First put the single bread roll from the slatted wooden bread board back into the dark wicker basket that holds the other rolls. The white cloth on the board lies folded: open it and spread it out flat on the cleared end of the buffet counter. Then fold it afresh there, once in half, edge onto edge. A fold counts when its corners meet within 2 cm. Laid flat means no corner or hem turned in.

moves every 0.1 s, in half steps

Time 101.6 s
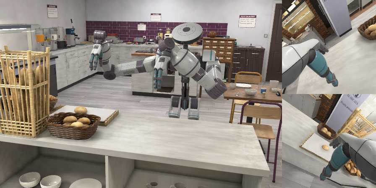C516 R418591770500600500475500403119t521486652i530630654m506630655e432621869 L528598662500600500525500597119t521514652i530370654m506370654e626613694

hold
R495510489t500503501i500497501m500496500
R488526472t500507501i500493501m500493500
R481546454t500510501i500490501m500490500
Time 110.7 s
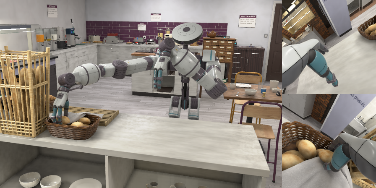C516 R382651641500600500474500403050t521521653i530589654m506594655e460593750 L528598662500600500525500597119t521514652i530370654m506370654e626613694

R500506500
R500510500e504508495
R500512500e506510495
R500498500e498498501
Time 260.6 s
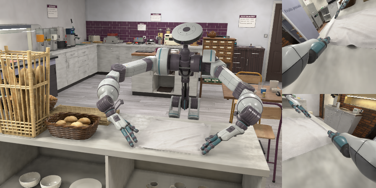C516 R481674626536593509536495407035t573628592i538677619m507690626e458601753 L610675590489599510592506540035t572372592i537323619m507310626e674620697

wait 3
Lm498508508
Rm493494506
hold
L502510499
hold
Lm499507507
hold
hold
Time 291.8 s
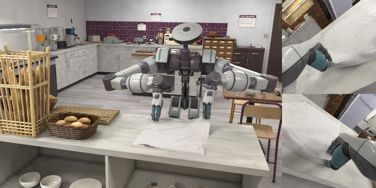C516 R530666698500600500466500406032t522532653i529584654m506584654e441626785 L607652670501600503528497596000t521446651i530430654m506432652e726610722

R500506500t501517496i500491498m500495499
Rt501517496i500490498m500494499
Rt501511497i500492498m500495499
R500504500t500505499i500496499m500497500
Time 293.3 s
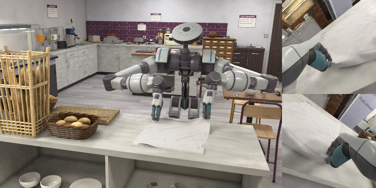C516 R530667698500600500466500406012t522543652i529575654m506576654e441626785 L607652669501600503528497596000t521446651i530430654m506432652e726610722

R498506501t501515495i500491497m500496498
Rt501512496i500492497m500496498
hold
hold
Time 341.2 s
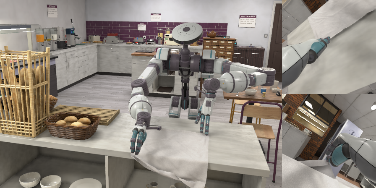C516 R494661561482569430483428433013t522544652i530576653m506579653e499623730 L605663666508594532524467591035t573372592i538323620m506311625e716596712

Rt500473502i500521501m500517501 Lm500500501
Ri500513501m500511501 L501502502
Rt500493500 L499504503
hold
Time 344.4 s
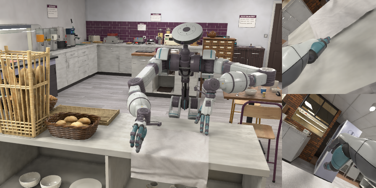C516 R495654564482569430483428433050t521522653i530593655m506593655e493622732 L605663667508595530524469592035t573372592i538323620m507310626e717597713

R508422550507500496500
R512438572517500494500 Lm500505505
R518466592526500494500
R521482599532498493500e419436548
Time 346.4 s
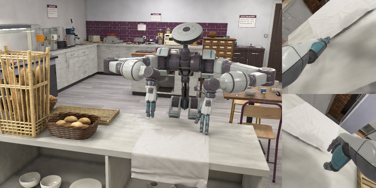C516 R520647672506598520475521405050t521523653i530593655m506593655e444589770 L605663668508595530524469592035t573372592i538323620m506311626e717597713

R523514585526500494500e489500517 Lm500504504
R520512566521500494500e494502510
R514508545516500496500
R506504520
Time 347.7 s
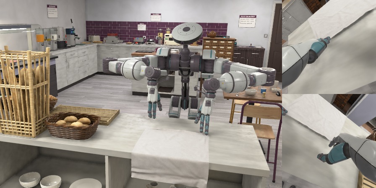C516 R524649686509594533476534409058t572552646i533636649m505624658e442589773 L605663668508595530524469592035t573372592i538323620m506311626e717597713

Rt503575446i504536477m501563470
Rt483550464i502513489
Rt484524482i501507492m500514487
Rt490507496i501505494m500505494
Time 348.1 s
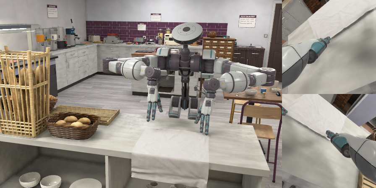C516 R524649686509594533476534409033t577626592i537674624m506687629e442589773 L605663668508595530524469592035t573372592i538323620m506310626e717597713

Rt496502500
L501506502
hold
hold
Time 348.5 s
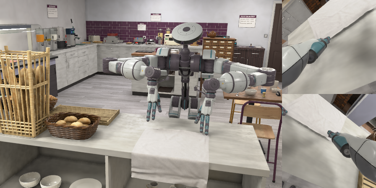C516 R524649686509594533476534409035t573628592i538677620m506689626e442589773 L605663668508595531524469592035t573372592i538323620m506310625e717597713

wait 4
L503508501m500504505
hold
L502506499
hold
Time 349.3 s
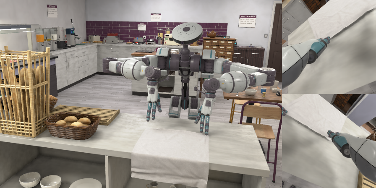C516 R524649686509594533476534409035t573628592i538677620m506689626e442589773 L605663668508595530524469592035t573372592i538323620m506310626e717597713

R500518500 L500508500
R502540504 L501508502
R503554505
R502554504 Lm500505505
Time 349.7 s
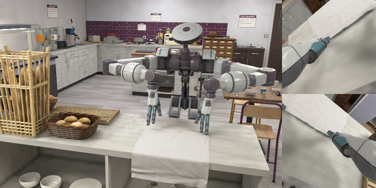C516 R524657686509594533476534409035t573628592i538677619m506689626e442593773 L605664668508595530524469592035t573372592i538323620m506310626e717597713

R501544502e500512500
R500532500
R500516500
R500508500
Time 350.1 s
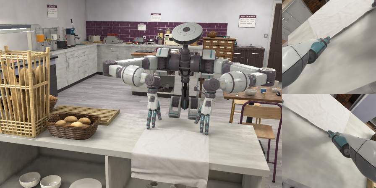C516 R524663687509594533476534409035t573628592i538677619m506690625e442595773 L605664668508595530524469592035t573372592i538323620m506310625e717597713

hold
Rm500500501
hold
hold
hold
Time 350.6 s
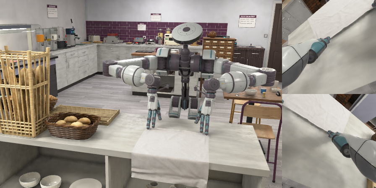C516 R524663687509594532476534409035t573628592i538677619m506690625e442595774 L605664668508595530524469592035t573372592i538323620m506310625e717597713

hold
Rm500499501
R500504500 Lm499506506
hold
Rm500498502 L502504499
R501504497 Lm500505506
R502504499 L501506502m500505506
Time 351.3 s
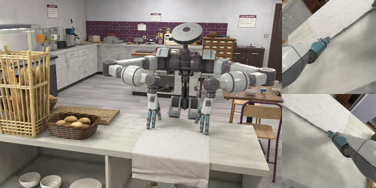C516 R524663687509594532476533409035t573628592i538677619m506690625e442595774 L605663668508595530524469592035t573372592i538323620m506311626e717597713

R504504512 L505506513
R506504529m501498502 L508506529
R510504542 L512504541m500505506
R512504546 L512504546
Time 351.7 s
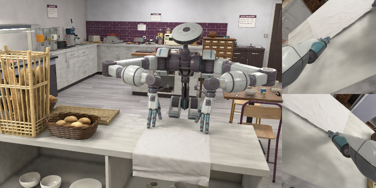C516 R525663691509595531476533409035t573628592i538677619m507690625e440596776 L607663673508595530524469592035t573372592i538323620m506311626e719597715

R512502546m500497503 L512504546
R510504546504498500500 L512504546
R511504548m500498503 L512504546m500504504
R513504547 L512506546
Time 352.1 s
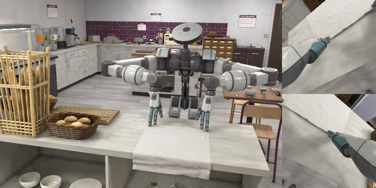C516 R528663701508595531477532408035t573628592i538677619m507690625e438597780 L609663682508595530524469592034t573372592i538323620m506311627e724598718

R512504546 L514506545m500503503
R512504546 L512504546
R511504548m499496504 L512502546
R511504548 L512502546
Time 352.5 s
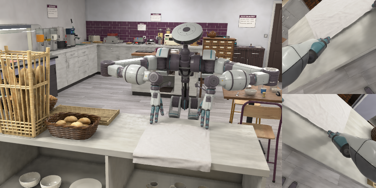C516 R530663711508595531476532408035t573628592i538677619m507691625e436597784 L612663692508595531524468592035t573372592i538323620m506311627e727598722

R510504546m499496505 L512504546
R512504546 L512504546m501502503
R512504546m500496505 L512502546
R511504548 L512504546
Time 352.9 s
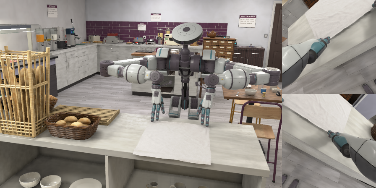C516 R532663719508595531477532408035t573628592i538677619m506691625e434598787 L614663700508595531524468592035t573372592i538323620m507311626e731599725

R511504548 L511504544m500503503
R513504547 L512502546m500503503
R511504544m500496504 L510502542m499503503
R509504540 L510504537m499503502
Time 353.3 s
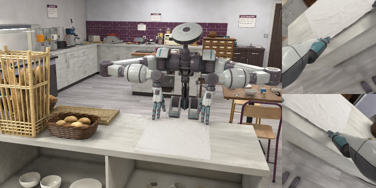C516 R535663730508595531476532408035t573628592i538677619m506690626e433599790 L616663710508595531524468592035t573372592i538323620m507311627e734599729

R505504527m500496504 L507504523
R504504512 L504504512
Lm499501502
Rm500497503
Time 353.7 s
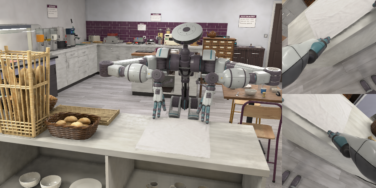C516 R536663733508595531477532408035t573628592i538677619m506689626e433599791 L617663714508595531524468592034t573372592i538323620m506312626e735599730

hold
Lm500502502
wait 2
Lm500501501
hold
R500502500m501498503 L499500498
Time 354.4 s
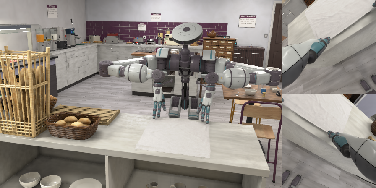C516 R536663733508595531476532408035t573628592i538677619m506689626e433599791 L617663714508595531524468592035t573372592i538323620m506311626e735599730

R499482498 L498480496
R497460490 L497458490m499501502
R491444469497500499500m500500499e504468494 L493444468496500502500m500499500
R485442449490500503500m500502498e501466493 L489442443490500503500m500499499
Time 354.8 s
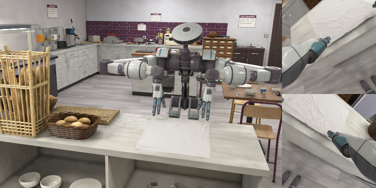C516 R534654729508595530477531408034t573628592i538677619m507687628e433596791 L616654709507595530524469592035t573372592i538323620m506310626e734597729

R480450429484502504500m500502497e503474492 L483450423484500504500
R476462418482502505500 L481462413482500505500m500498497
R473468417482500505500 L480468412480500506500m500497496e486490485
R477472424482500505500 L482470417480500506500e486490487
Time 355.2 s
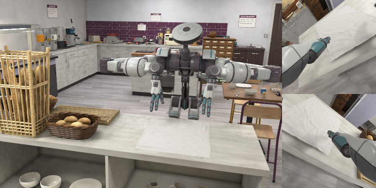C516 R529646711505598518475519405035t573628592i538677619m507689626e434592788 L612646690504598518525482595034t573372592i538323620m506312629e731594726

R482478442484500504500 L486476437482500505500m500497496e491494491
R489484461487500502500 L492486457487500502500m500497496
R494492480492500502500 L495492478
hold
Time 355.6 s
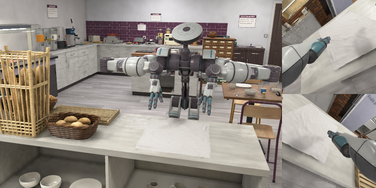C516 R527643704503599511475512404035t573628592i538677619m507689626e434591787 L610643682503599511525488596034t573372592i538323620m506313629e729593724

R500500500 L500500500498500501500
hold
Lm500498498
Lt512509505i499506506m500503503
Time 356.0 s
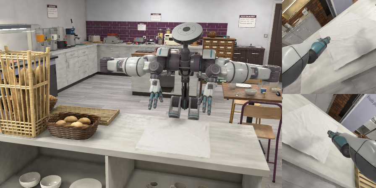C516 R527643704503599511475511404035t573628592i538677619m507689626e434591787 L610643682502599510525489596034t573372592i538323620m506312629e730593724

Lt527539525i496516516m500512510
Lt518575547i494534528m500531521
Lt477604556i494535525m500546520
Lt430606539i496525515m500543514
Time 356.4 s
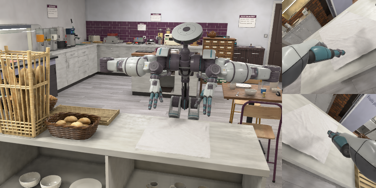C516 R527643704503599511475511404035t573628592i538677619m507689626e434591787 L610643682503599510525489596083t582458646i531357648m506352652e730593724

Lt436570517i498518508
Lt456533501i499510504
Lt482514496
Lt492507498
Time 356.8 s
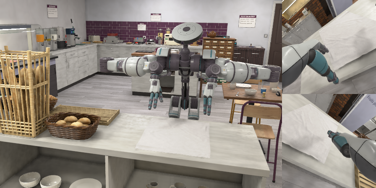C516 R527643704503599511475511404035t573628592i538677619m507689626e434591787 L610643682502599510525489596117t525509654i530373654m506369654e730593724

Rt512491505i499494507m499498503 Lt496505498
Rt527461525i496482518m499484514
Rt517424547i493464529m499471521
Rt477396556i494462525m500455523
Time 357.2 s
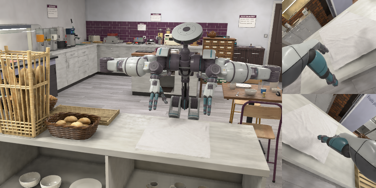C516 R527643704503599511475511404061t598578625i533652642m506667643e434591787 L610643682502599510525489596119t522513652i530372654m506369654e730593724

Rt427395539i496475515m500464515
Rt435433518i498485507m500475508
Rt456462499m500485502
Rt485484496
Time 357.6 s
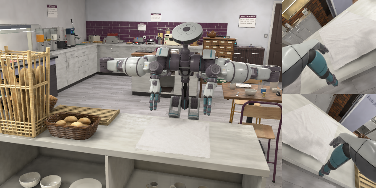C516 R527643704503599511475511404119t527492654i530631653m506633654e434591787 L610643682502599510525489596119t522514652i530372654m506369654e730593724

Rt493492497
hold
hold
hold
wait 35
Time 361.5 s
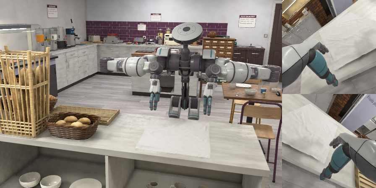C516 R527643704503599511475511404119t522486652i530630653m506630654e434591787 L610643682502599510525489596119t522514652i530372654m506369654e730593724

R494504480498500501500t499507502i500499501m500498501 L494504480498500501500t500493502i500501500m500502500
R489506456496500502500t499511501i500496501m500494500 L490508458496500502500t500490501i500504500m500505500
R482510430496500500500t500513501i500492501m500491500 L483512432496500500500t500487501i500507500m500508500
R477512415494500501500t500512500i500491500m500490500e512504476 L481514415494500501500t500488500i500506499m500510500e474504475
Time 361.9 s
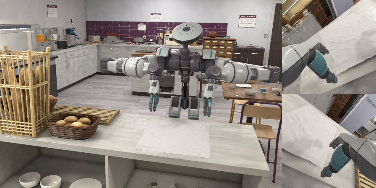C516 R525644696502600509475509404106t521497653i529623656m506625654e436592785 L608644674502600509525491596107t522504653i530379656m506374654e727594721

R476514409492500502500t500511500i500494499m500489500e514504470 L478514408492500502500t500489500i500505498m499511500e471504474
R475514407490500503500t500511500m500489500e516508469 L479512405490500503500t499489500i500506499m499511500e468508473
R475514407490500503500t500512500i500496499m500489500e518512469 L477516406490500503500t500489500i500507500m500511500e466512473
R474518405490500503500t500512500i500493500m500489500e519512468 L479518405490500503500t500489500i500509500m500511500e463512472
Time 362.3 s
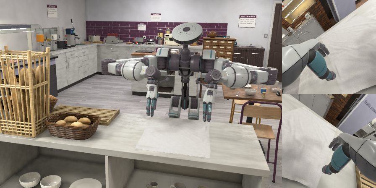C516 R520647678501600505475505403086t522508653i529616655m506613654e439593777 L604647656501600504525496597086t521492653i530386655m505386654e719595715

R475526407492500502500t500512500i500490500m500489500e521514467 L480526407t500488500i500511500m500511500e464514473
R476534409494500501500t500509500i500489500m500489500e523518466 L480534409494500501500t500490500i500511500m500511500e461518473
R479538414t500501500i501489500m500489500e525520465 L481538413t500498500i500511500m500511500e460518473
R480542425t500501500i501489500m500495500e524522468 L484542425t500499500i500505500m500505500e460520475
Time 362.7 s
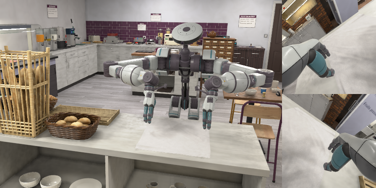C516 R515652658500600501475501403060t521521653i529605655m506599654e444597769 L599652637500600501525499597059t521479653i530399655m506399654e710599709

R484534443t500501500i500490500m500496500e519516475 L486532442t500499500i500505500m500505500e471514483
R489522461i500495500 L492522462i500504500m500503500
R494508480t500499500i500499500 L497510481t500499500i500502500m500501500
R500502496t500506499i500496499m500496499 Lt500493499i500505499m500503499
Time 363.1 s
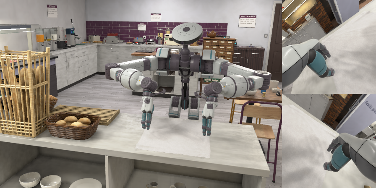C516 R512659647500600501475501403052t522522653i530594655m506594654e448599765 L597659625500600501525499597052t522478653i530406655m506406654e705601706

Rt500501500i500499500m500499500 Lt500499500i500501500m500501500
Rt500505500i500496500m500499500 Lt500496500i500504500m500502500
Rt500498501i500501501m500502501 Lt500502501i500499501m500500501
Ri500501500 Li500499500
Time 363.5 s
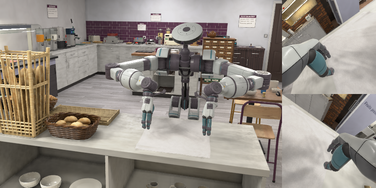C516 R512659647500600500475500403046t522525653i530592655m506592654e448599765 L597659625500600500525500597047t522475653i529409655m506407654e706601706

R500500500 Lt500502500
Rt500499500 L498502501
hold
L499500498
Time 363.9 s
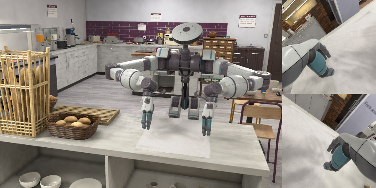C516 R512659647500600500475500403050t521523653i530593655m506594655e448599765 L597659625500600500525500597049t521477653i530407655m506407655e705601706

hold
hold
R500516500 L500516500
R500530500 L499530498
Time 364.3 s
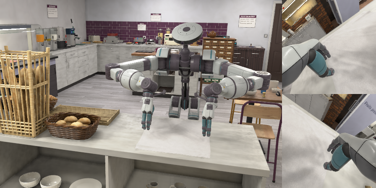C516 R512660647500600500475500403050t521523653i530593655m506594655e448600765 L597660625500600500525500597050t521477653i530407655m506407655e705602706

R498538501 L499538498
R496530497 L498530496
R497518499 L499518498
R501504502497500499500
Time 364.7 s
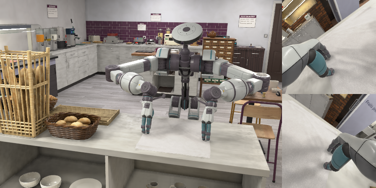C516 R511666647500600500475500403050t521523653i530593655m506594655e448603765 L596666625500600500525500597049t521477653i529407654m506407655e705605706

R501500502 Lm500499500
R500500500500500500500
hold
hold
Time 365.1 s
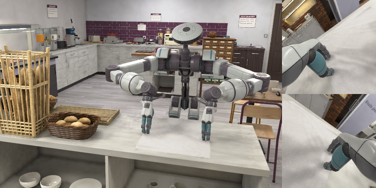C516 R512666647500600500475500403050t521523653i530593655m506594655e448603766 L596666625500600500525500597049t521477653i529407654m506407655e705605706

R500502500 L500502500
R500506500 L500504500
R500508500 L500504500
R500508500
Rm499500500 L500506500t500501500
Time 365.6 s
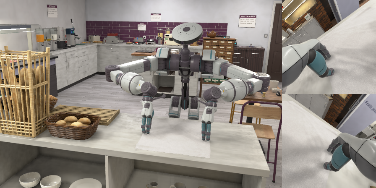C516 R512666647500600499475499403050t521523653i530593655m506594654e448604766 L596666625500600500525500597049t521477653i529407654m506407655e705605706

Rt500502500i500498500m499498500 Lt500499500i500501500m500502500
Rt500504500m500499500 Lt500497500i500502500m500501500
Rt501511498i500493499m500497499 Lt501490499i500506499m500504499
R499508498t501518497i500489498m500495499 L499508498t501483497i500511498m500506498
Rt501518497i500489498m500494499 Lt501482496i500511498m500506498
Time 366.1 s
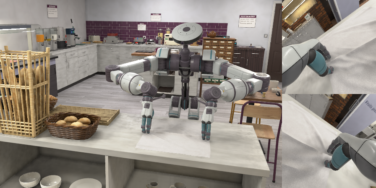C516 R512667647500600499475499403031t522536651i530585653m506589653e448604765 L596666625500600500525500597032t522466652i529415653m506412653e704605706

Rt501513497i500491498m500494499 L501506497t501485497i500509499m500506499
R500506500t500506499i500495500m500495500 Lt500493499m500504500
Rt499485503i500508502m500502502 Lt500501501i500501501m500503501
Ri500511503m500505503 Lt499505502
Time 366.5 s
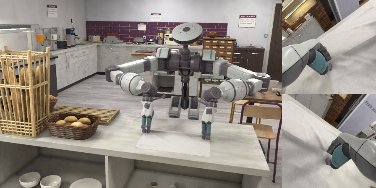C516 R512667647500600499475499403020t522542651i530580653m506584653e448604765 L596667625500600500525500597017t522456650i529421653m506416653e705605706

R499502498500500500500i500513502m500506502 L499500498m500502501
R499504498t500493501i500509501 L499502498t500502501
Rt500496501m500504501 Lt500499500i500501500m500502500
Li500501500m500502500
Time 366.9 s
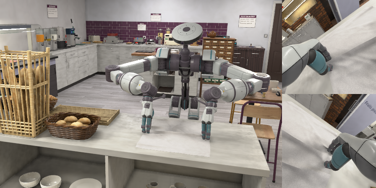C516 R512666647500600499475499403044t521527654i530593655m506590655e448604766 L596666625500600500525500597019t522459651i529421653m506419654e705605706

Ri500500501m500502501
Rt500498500i500496500 Lt500501500
Rt500502500i500497500m500498500 Lt500501501i500500501
Rt500503499i500494499m500496499 Lt500504502i500498501m500498501
Rt500506499i500495499m500498499 Lt500508502i500494501m500496501
